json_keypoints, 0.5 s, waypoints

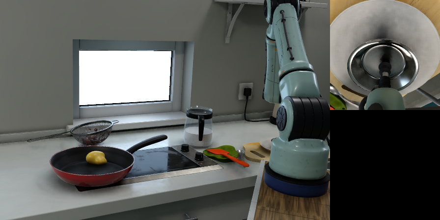R 286 -514 29, 0 0 -100, -100 -9 0, 40. Camera 318 1025 497, 29 -93 -23, -95 -30 5
{"arm": {"points": [286.2, -514.1, 149.3, 316.0, -511.5, 29.3, 256.2, -516.9, 29.4]}}

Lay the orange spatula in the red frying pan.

{"arm": {"points": [343.7, -483.2, 210.5, 372.0, -477.2, 90.3, 312.6, -485.9, 90.8]}}
